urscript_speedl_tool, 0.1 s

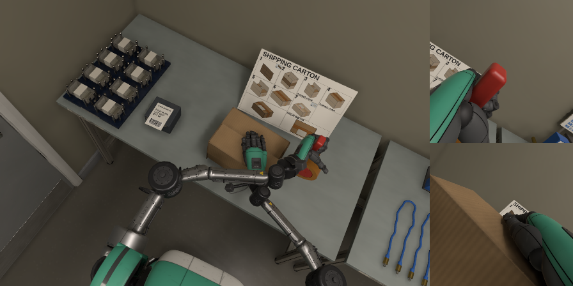R 217 1144 501, 0 77 64, -3 -64 77, 1, tips 36 98 90, 17 113 121, 3 116 124, -10 111 120, -34 105 101. L 449 914 416, 98 19 1, -2 15 -99, 44, tips -21 20 110, 20 -40 65, 5 -36 67, -8 -30 65, -27 -64 112. Base. Camera 2122, 7 91 42, 100 -8 0

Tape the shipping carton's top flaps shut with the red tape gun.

speedl(in_tool([0.000, 0.000, 0.000, 0.00, 0.00, 0.00]), a=5) # right
rq_move(255) # right
set_thumb([0.000, 0.000, 0.000]) # right
set_index([0.000, 0.000, 0.000]) # right
set_middle([0.000, 0.000, 0.000]) # right
set_ring([0.000, 0.000, 0.000]) # right
set_little([0.000, 0.000, 0.000]) # right
speedl(in_tool([0.007, -0.001, -0.001, 0.00, 0.00, 0.00]), a=5) # left
rq_move(137) # left
set_thumb([0.000, 0.000, 0.000]) # left
set_index([0.000, 0.000, 0.000]) # left
set_middle([0.000, 0.000, 0.000]) # left
set_ring([0.000, 0.000, 0.000]) # left
set_little([0.000, 0.000, 0.000]) # left
set_base([0.000, 0.000, 0.00])
